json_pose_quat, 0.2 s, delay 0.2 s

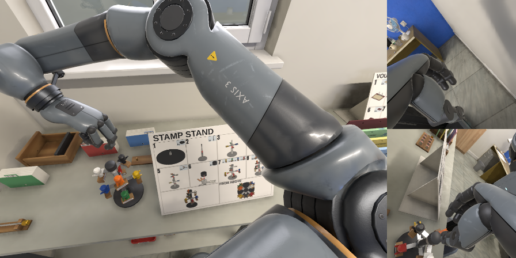R 484 36 289, -3 3 -100, -64 -77 0, 27, tips 17 25 123, 25 68 125, 6 68 124, -13 40 67. L 378 446 262, 0 0 -100, 91 -42 0, 42, tips 16 -18 123, 26 -76 124, 6 -76 124, -13 -40 67. Base. Camera 120 -40 621, 61 -35 -72, -49 -87 0
{"right": {"position": [0.484, 0.036, 0.289], "rotation": [0.010, -0.940, 0.339, 0.021], "gripper": 0.027, "thumb": [0.017, 0.025, 0.123], "index": [0.025, 0.068, 0.125], "middle": [0.006, 0.068, 0.124], "ring": [-0.013, 0.040, 0.067]}, "left": {"position": [0.378, 0.446, 0.262], "rotation": [0.001, -0.843, -0.539, -0.001], "gripper": 0.042, "thumb": [0.016, -0.018, 0.123], "index": [0.026, -0.076, 0.124], "middle": [0.006, -0.076, 0.124], "ring": [-0.013, -0.040, 0.067]}, "base": [0.000, 0.000, 0.000]}

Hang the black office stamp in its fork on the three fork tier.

{"right": {"position": [0.462, 0.059, 0.315], "rotation": [-0.006, -0.940, 0.340, -0.019], "index": [0.026, 0.068, 0.125]}, "left": {"position": [0.378, 0.445, 0.262], "index": [0.026, -0.077, 0.124]}}
